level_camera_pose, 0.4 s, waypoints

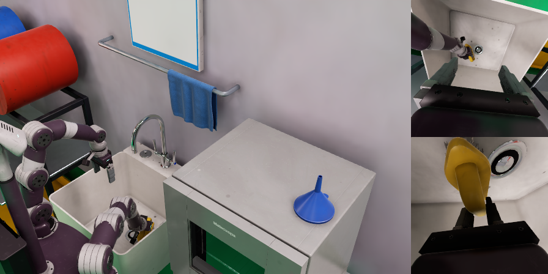R -325 1676 1510, 8 76 64, -97 -8 21, 30. L -464 1249 1426, 0 100 0, -76 0 65, 94. Camera 2308, 0 59 81, 100 1 0
R419919627508576564403492521030 L384812607500600500424500565094

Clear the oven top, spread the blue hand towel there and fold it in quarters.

R419922627508576564403492521000
